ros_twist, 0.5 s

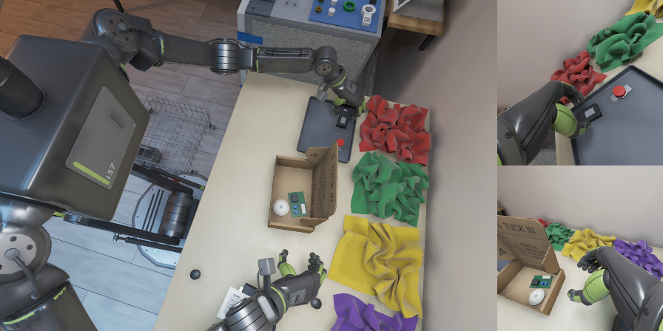R 529 -131 953, -2 61 -79, 100 3 -1, 51, tips 16 14 125, 21 79 125, 4 80 125, -12 80 122, -27 82 110. L 648 366 853, 9 -2 -100, -98 16 -9, 37, tips 15 -21 124, 24 -73 125, 6 -73 125, -10 -40 66, -21 -39 59. Base. Camera 423 -176 1615, -8 36 -93, 98 18 -1

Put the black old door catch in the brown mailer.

right_twist: {linear: {x: 0.000, y: 0.001, z: 0.000}, angular: {x: 0.00, y: 0.00, z: 0.00}}
right_gripper: {position: 0.051}
right_thumb: {thumb_x: 0.000, thumb_y: 0.000, thumb_z: 0.000}
right_index: {index_x: 0.000, index_y: 0.000, index_z: 0.000}
right_middle: {middle_x: 0.000, middle_y: 0.000, middle_z: 0.000}
right_ring: {ring_x: 0.000, ring_y: 0.000, ring_z: 0.000}
right_little: {little_x: 0.000, little_y: 0.000, little_z: 0.000}
left_twist: {linear: {x: 0.009, y: 0.006, z: -0.051}, angular: {x: -0.02, y: -0.36, z: -0.12}}
left_gripper: {position: 0.044}
left_thumb: {thumb_x: 0.000, thumb_y: 0.000, thumb_z: 0.000}
left_index: {index_x: 0.000, index_y: 0.000, index_z: 0.000}
left_middle: {middle_x: 0.000, middle_y: 0.000, middle_z: 0.000}
left_ring: {ring_x: 0.000, ring_y: 0.000, ring_z: 0.000}
left_little: {little_x: 0.000, little_y: 0.000, little_z: 0.000}
cmd_vel: {linear: {x: 0.000, y: 0.000}, angular: {z: 0.000}}
